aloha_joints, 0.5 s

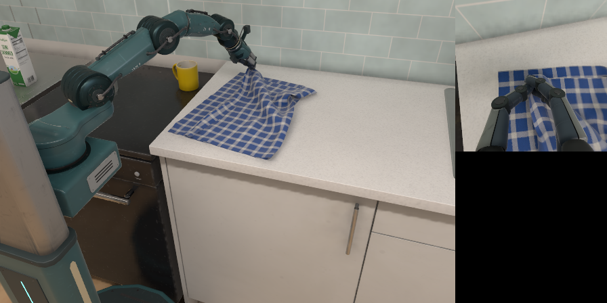R joints 4 21 64 44 6 33 73, 751 -245 121, 60 -21 -77, -23 -97 9, 0, tips 0 -3 121, 10 -2 122, -10 6 121. Torso joints 694. Camera -503 -665 699, 75 31 -58, 36 -93 -4
[0.064, 0.363, 1.117, 0.764, 0.104, 0.571, 1.275, 0.00, 0.000, -0.003, 0.121, 0.010, -0.002, 0.122, -0.010, 0.006, 0.121, 0.694]

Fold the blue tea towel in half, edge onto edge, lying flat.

[0.064, 0.361, 1.135, 0.764, 0.106, 0.548, 1.269, 0.00, 0.000, 0.021, 0.104, 0.010, -0.022, 0.109, -0.010, -0.011, 0.112, 0.694]
